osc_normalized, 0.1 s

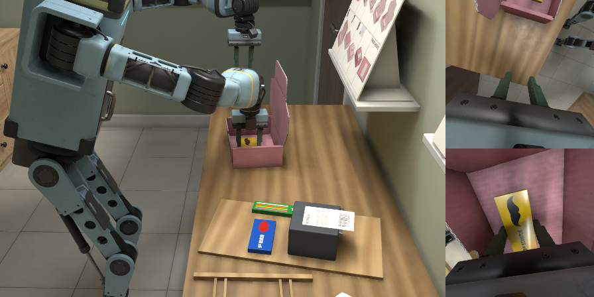R 496 2 17, -1 0 -100, 100 2 -1, 54. L 499 258 208, -3 0 -100, -100 -2 3, 36. Base. Camera 344 -1471 770, 4 89 -46, 100 -5 -1

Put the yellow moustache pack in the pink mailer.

[0.001, 0.004, -0.001, 0.000, 0.000, 0.000, -0.25, 0.000, 0.000, 0.000, 0.000, 0.000, 0.000, 0.35, 0.000, 0.000, 0.000]
